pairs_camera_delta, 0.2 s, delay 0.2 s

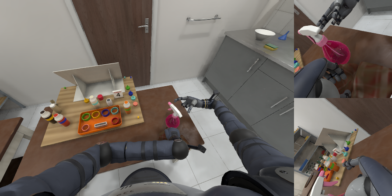R 228 49 694, -86 41 -32, -51 -55 66, 96, tips 15 -12 123, 24 106 124, 6 107 125, -10 40 66, -21 39 59. L 153 248 636, 0 64 77, -11 76 -64, 28, tips 16 -31 122, 21 -72 125, 4 -76 124, -13 -77 122, -28 -79 109. Base. Camera 700, 0 -64 -77

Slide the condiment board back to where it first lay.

R: position x=+0 y=+0 z=+0 thumb thumb_x=+0 thumb_y=+0 thumb_z=+0 index index_x=+0 index_y=+0 index_z=+0 middle middle_x=+0 middle_y=+0 middle_z=+0 ring ring_x=+0 ring_y=+0 ring_z=+0 little little_x=+0 little_y=+0 little_z=+0 | L: position x=-5 y=-27 z=-35 rotation rx=+0.0 ry=-0.1 rz=+0.1 grip=+22 thumb thumb_x=-2 thumb_y=+17 thumb_z=+2 index index_x=+0 index_y=-7 index_z=+1 middle middle_x=+0 middle_y=-3 middle_z=+1 ring ring_x=+0 ring_y=-2 ring_z=+0 little little_x=+0 little_y=-2 little_z=+0
